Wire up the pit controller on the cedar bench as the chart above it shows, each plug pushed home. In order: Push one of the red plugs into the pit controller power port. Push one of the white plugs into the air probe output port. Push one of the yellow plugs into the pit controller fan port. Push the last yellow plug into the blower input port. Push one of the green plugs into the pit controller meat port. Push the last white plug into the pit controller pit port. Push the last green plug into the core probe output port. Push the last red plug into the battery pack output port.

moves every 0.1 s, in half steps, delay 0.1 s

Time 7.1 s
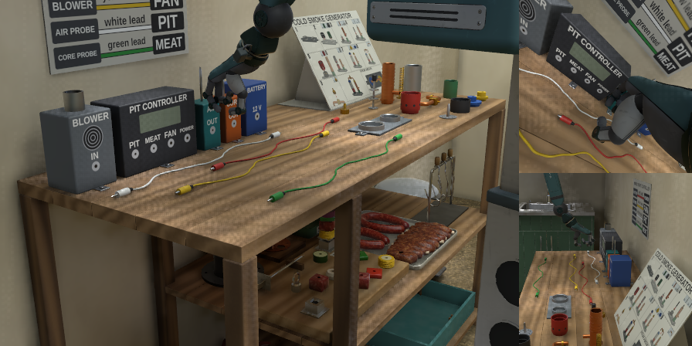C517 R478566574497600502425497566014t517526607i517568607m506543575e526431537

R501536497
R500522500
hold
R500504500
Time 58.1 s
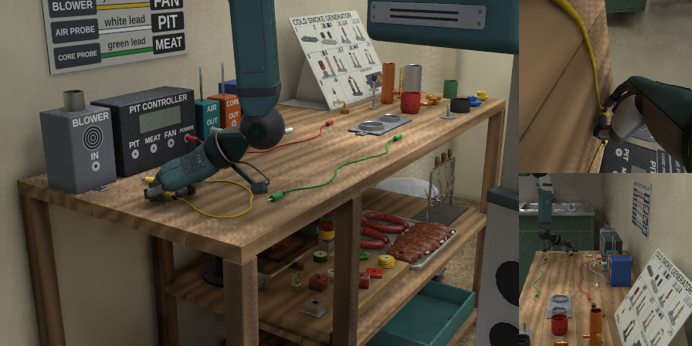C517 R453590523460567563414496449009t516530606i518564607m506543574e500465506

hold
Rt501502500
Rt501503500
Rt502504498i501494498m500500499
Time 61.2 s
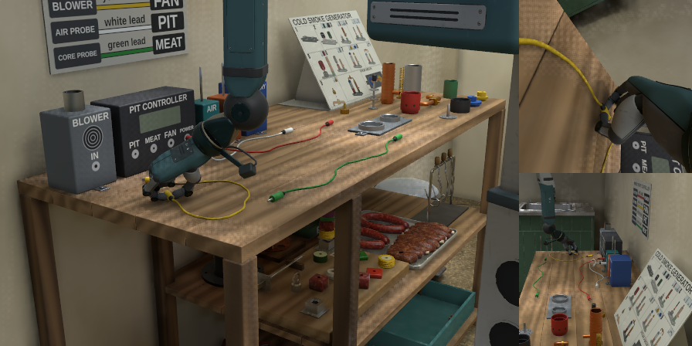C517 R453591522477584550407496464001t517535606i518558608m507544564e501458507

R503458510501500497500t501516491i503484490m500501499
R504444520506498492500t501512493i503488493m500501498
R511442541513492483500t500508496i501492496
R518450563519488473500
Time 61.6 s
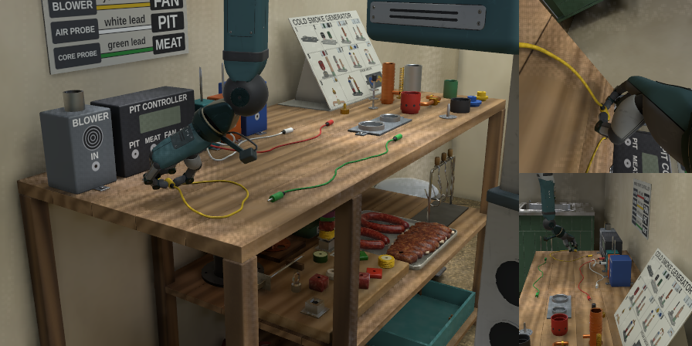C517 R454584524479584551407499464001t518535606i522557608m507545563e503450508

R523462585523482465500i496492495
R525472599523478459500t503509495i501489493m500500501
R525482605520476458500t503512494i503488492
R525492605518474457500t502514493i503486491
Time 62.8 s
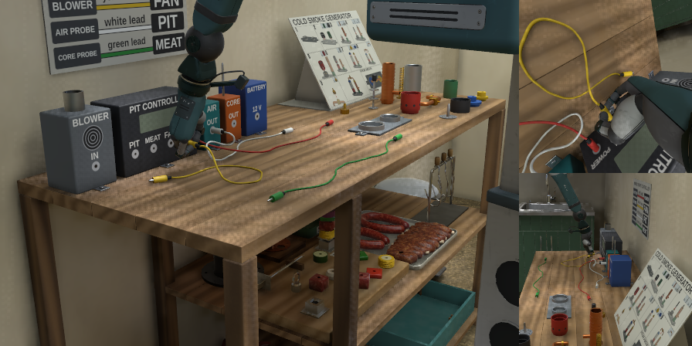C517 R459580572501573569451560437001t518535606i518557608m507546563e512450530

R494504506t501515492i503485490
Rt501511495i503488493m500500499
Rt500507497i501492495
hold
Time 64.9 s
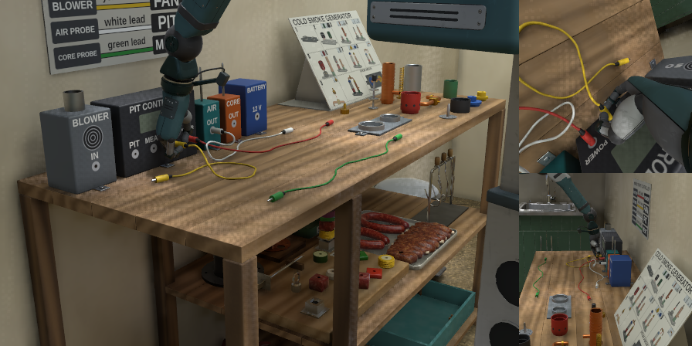C517 R454582577509576565452560436001t517535606i519557608m507546562e511460531

R494500506
R495500504
R497500503
R497500503
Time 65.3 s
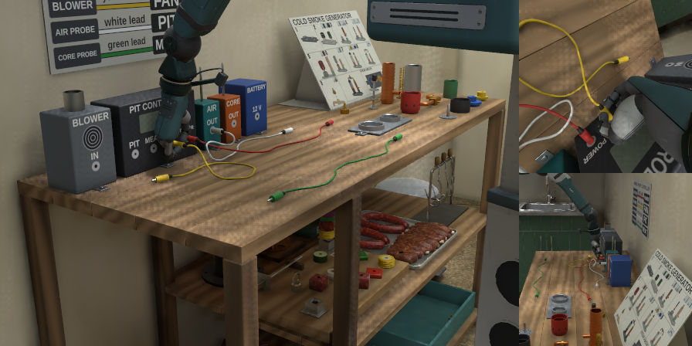C517 R453582578509576565452560436001t517535606i519557608m507546562e511461532

Rt501508496i501490494m500500501
Rt501510495i502489493
Rt502512494i503487492
Rt501514493i502486491
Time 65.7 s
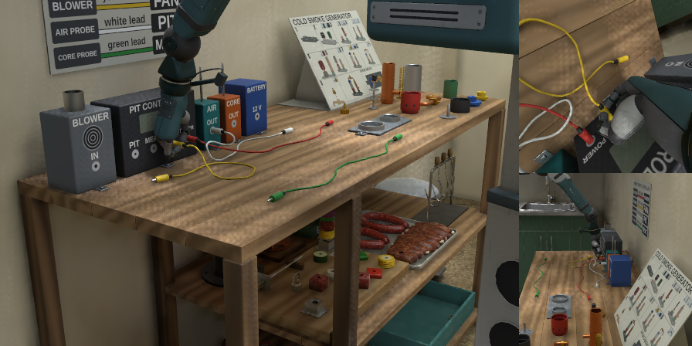C517 R452582579509575565452560436001t518535606i521557607m507546563e511461532

Rt501512494i500488492
Rt502514493i503486491
Rt501513493i501487491
Rt501510495i500489493
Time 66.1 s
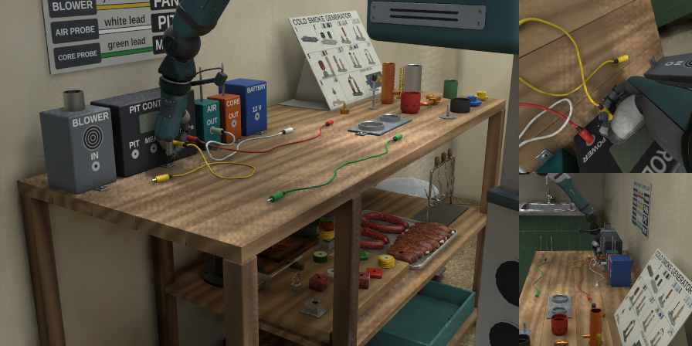C517 R452582579509575565452560436001t518535606i520557608m507546563e511461532

R498500501501500502500t501507497i500492495m500500499
R498498501503498503500
R497498503503496503500
R494496506503496503500t501509496i501491494
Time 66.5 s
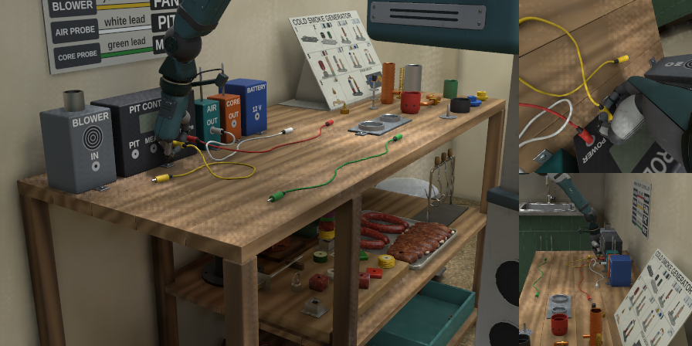C517 R452582578507575566452561436001t518535606i519557608m507546562e511460532

R494496506504496505500t501510495i502489493m500500501
R492496507504496505500t501512494i503487492
R490494507506496504500t501514493i503485490
R490494509506496504500t501515492i503484489
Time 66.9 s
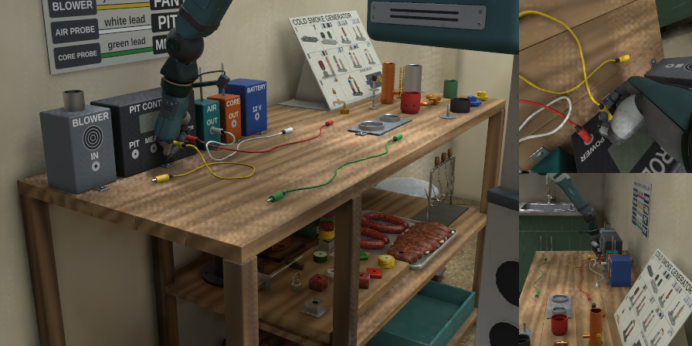C517 R452582579504574568453561436001t518535605i518557608m507546562e511460532

R490494509506496504500t501516491i504483488
R491496511506496504500
R490500509504496505500
R490500507503498503500
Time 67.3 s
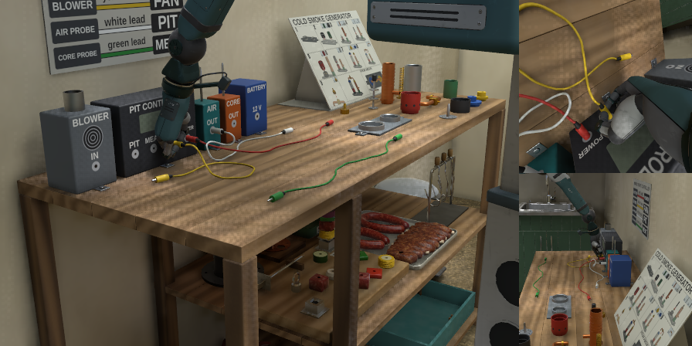C517 R451582580500572570453562437001t518536605i519558608m507546563e511459532

R489498506
R489494506
hold
R490492507
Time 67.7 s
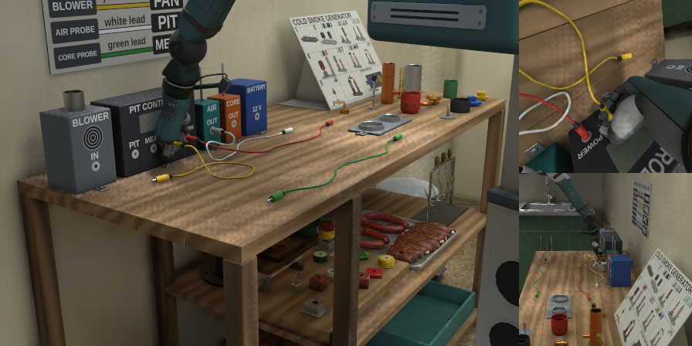C517 R451582580499571570453562437001t518536605i519557608m507546563e511460532

hold
hold
hold
R495496504t500508497i502491495
R500500500t500501500i500499500
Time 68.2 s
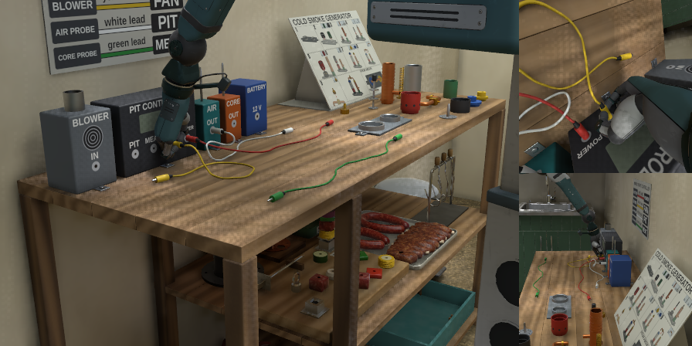C517 R451582580499571570453562437001t519536605i519558608m507546563e511460532

R504500499t500498500i500502500
R504502499t500496501i499504500
R506496492t499491500i498509499m500499503
R507484481500498500500i498510500m500499506
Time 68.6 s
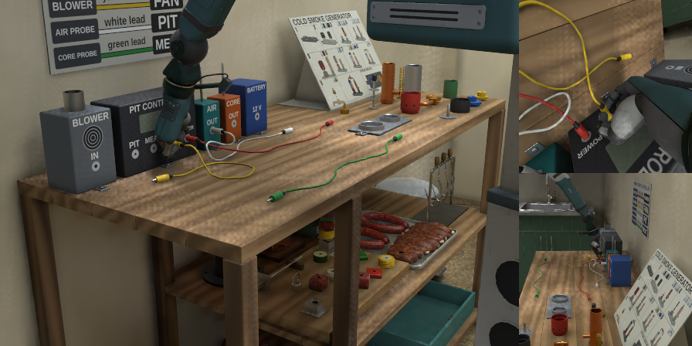C517 R451581580498571571453562437003t518534605i519559608m507546563e511459532

R512464465500496500500t499495500i499506500
R517450455i500501500m500500506
R522444451497508505500t500500501m500499505
R525450454493522511500m500499505
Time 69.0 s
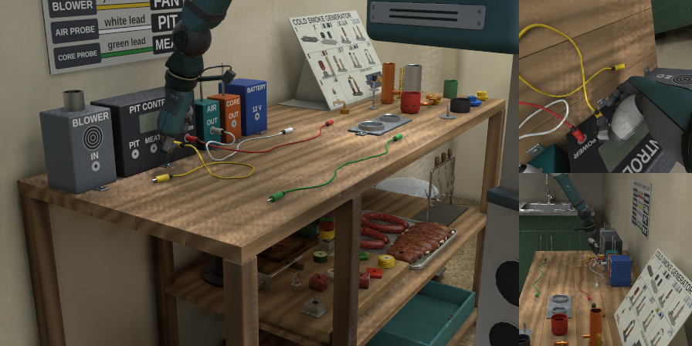C517 R453575573496571571454562436015t517526606i517568608m507544569e512449529

R517472467490538514500
R507496483485548518500
R502508493484554522500
R500508494484554522500
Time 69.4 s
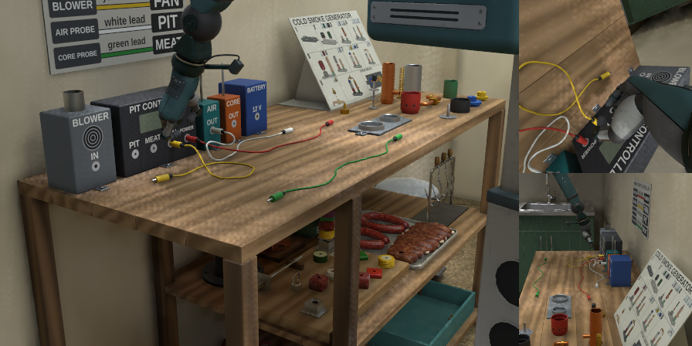C517 R457569566505575565434552446014t518526606i517568608m507543574e513440526

R500506494482554523500
R502508493483554524500
R502508493481552525500
R500506494481552525500
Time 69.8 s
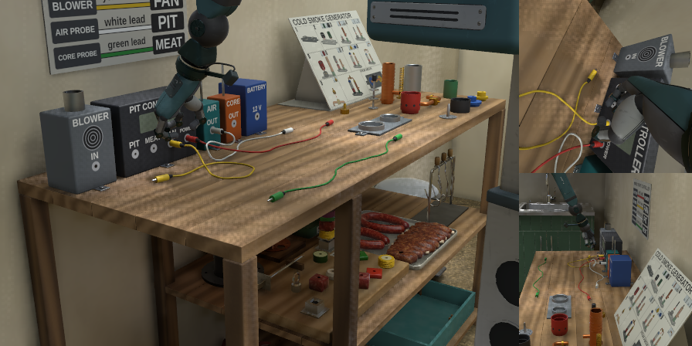C517 R458571564515585551410533472014t518526606i517568608m507543574e514440526

R501506491479550526500
R504506492479550526500
R506508494477550526500
R504508494477550526500
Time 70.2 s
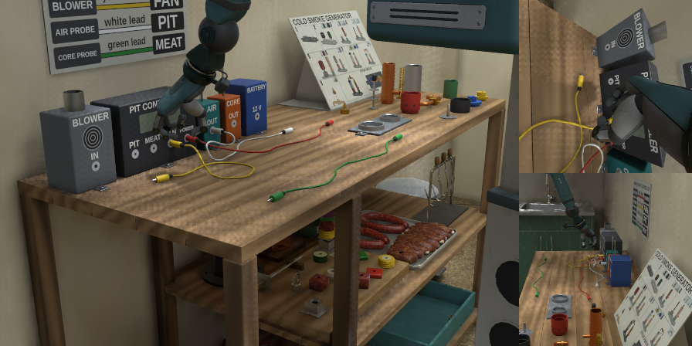C517 R458573562515593533401514503014t518526606i517568608m507543574e514440527

R506508494478548528500
R506508494476548529500
R506508494474548529500
R506508494474546529500
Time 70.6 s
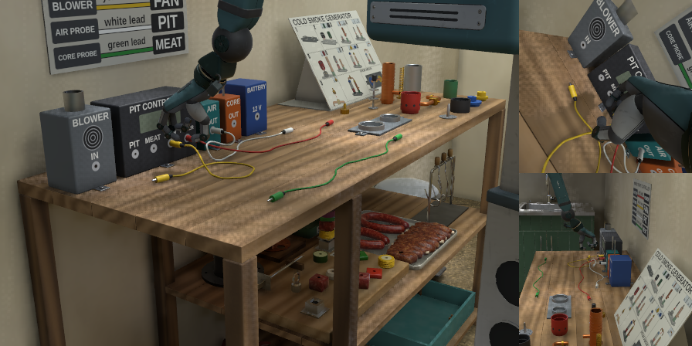C517 R459575560503599513407498537014t518526606i517568608m507543574e514441529

R508510493474546529500
R508510493474544529500
R506510494472544532500
R506510494470544533500
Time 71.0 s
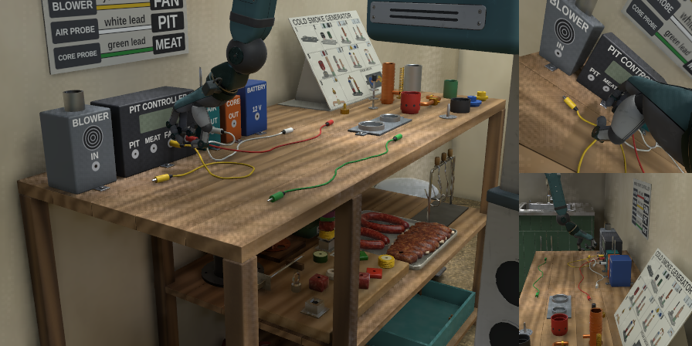C517 R459577558484599496425490566014t518526606i517568608m507543574e514444530

R506510494472540532500
R509512495474536529500
R507508496477530526500
R505508496481524521500
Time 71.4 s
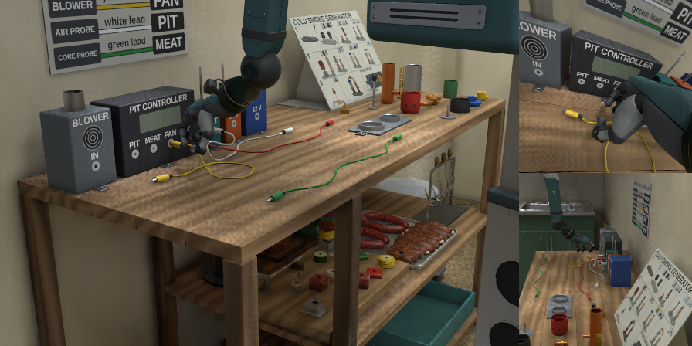C517 R459578556459590485450492586014t518526606i517568608m507543574e514449531

R503504497487516512500
R503504497492508507500
R501502497497504503500
hold
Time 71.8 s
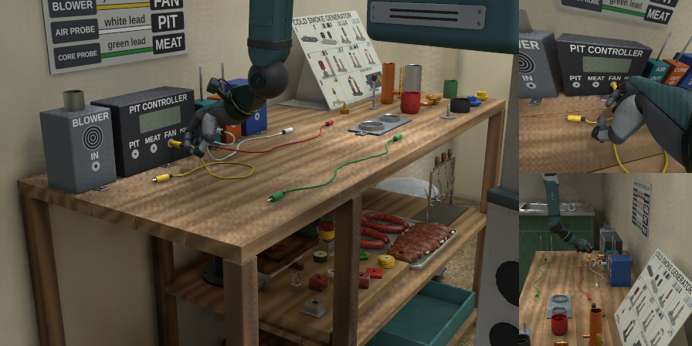C517 R460579555448583482462496592014t518526606i517568608m507543574e513451532

hold
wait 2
R493504498500498500500
R485508492
R469518483501494502500
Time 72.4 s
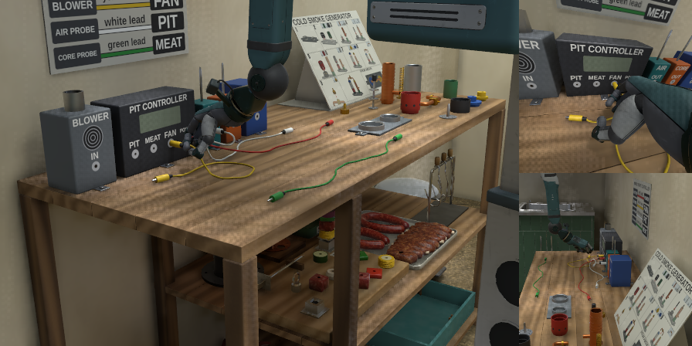C517 R459580555447583482462496592014t518526606i517568608m507543574e513452532

R454524475501492502500
R452532473500490500500
R459532477500492500500
R472532484500494500500
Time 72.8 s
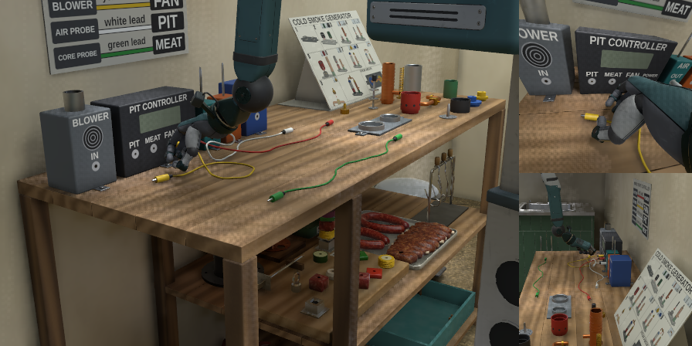C517 R451584551448583479457496590014t518526606i517568608m507543574e510458528

R485532492
R492526496
R497518499
hold
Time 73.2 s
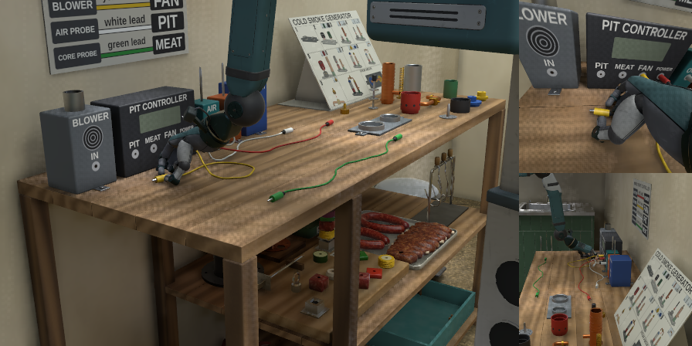C517 R447591548449583477455496589014t518526606i517568608m507543574e508465526

hold
hold
Rt499504500i500495500
hold
